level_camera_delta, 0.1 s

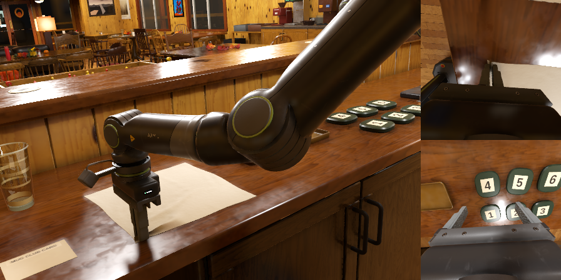R 459 248 1382, 0 100 0, 80 0 59, 110. L -165 409 695, 0 100 0, -58 0 81, 5. Camera 422, -2 31 95, 100 7 0

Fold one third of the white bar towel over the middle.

R500500500 L499503501500499500495
